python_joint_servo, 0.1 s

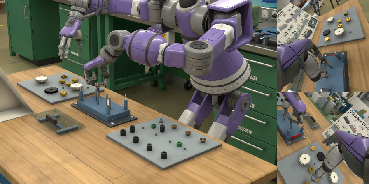R joints 109 79 -69 121 83 -65 18, 476 -267 162, 1 0 -100, 90 43 0, 96, tips 15 -12 123, 24 106 124, 6 106 125, -10 41 66. L joints 107 28 -81 102 72 -59 15, 510 -48 85, 0 0 -100, -50 86 0, 6, tips 18 -32 107, 18 -61 108, 6 -45 63, -10 -42 56. Torso joints 404. Base. Camera 1408 1311 662, -59 -73 -34, -78 63 1
right.servo_j([1.900, 1.377, -1.211, 2.115, 1.447, -1.137, 0.317])
right.gripper.move(0.096)
right.move_thumb(0.015, -0.012, 0.123)
right.move_index(0.024, 0.106, 0.124)
right.move_middle(0.006, 0.106, 0.125)
right.move_ring(-0.010, 0.041, 0.066)
left.servo_j([1.873, 0.494, -1.410, 1.777, 1.264, -1.038, 0.254])
left.gripper.move(0.006)
left.move_thumb(0.018, -0.032, 0.107)
left.move_index(0.018, -0.061, 0.108)
left.move_middle(0.006, -0.045, 0.063)
left.move_ring(-0.010, -0.042, 0.056)
torso.move(0.404)
base.move(0.000, 0.000, 0.000)

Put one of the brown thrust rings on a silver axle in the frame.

right.move_thumb(0.016, -0.012, 0.123)
left.servo_j([1.849, 0.495, -1.420, 1.773, 1.240, -1.019, 0.252])
left.gripper.move(0.000)
left.move_thumb(0.018, -0.035, 0.104)
left.move_index(0.018, -0.056, 0.106)
left.move_ring(-0.010, -0.042, 0.057)
